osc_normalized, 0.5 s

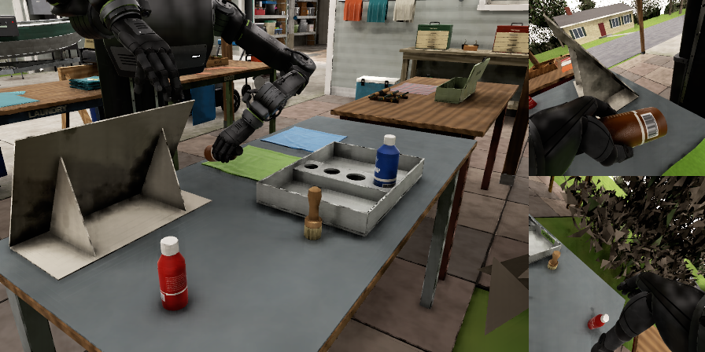R 440 -361 1139, 0 0 -100, 100 0 0, 81, tips 13 -10 103, 18 89 104, 3 89 105, -11 90 102, -24 88 86. L 262 10 891, -41 10 -91, 20 98 2, 40, tips 13 -15 105, 18 -69 105, 3 -66 105, -10 -62 102, -23 -61 92. Base. Camera 979 -810 1260, -54 76 -37, 82 58 0

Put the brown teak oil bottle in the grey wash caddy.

[0.000, 0.002, 0.001, 0.000, 0.000, 0.000, -1.00, 0.000, 0.000, 0.000, 0.000, 0.000, 0.000, 0.000, 0.000, 0.000, 0.000, 0.000, 0.000, 0.000, 0.000, 0.000, 0.174, 0.142, 0.150, -0.027, -0.326, 0.068, 0.39, 0.000, 0.000, 0.000, 0.000, 0.000, 0.000, 0.000, 0.000, 0.000, 0.000, 0.000, 0.000, 0.000, 0.000, 0.000, 0.000, 0.000, 0.000]
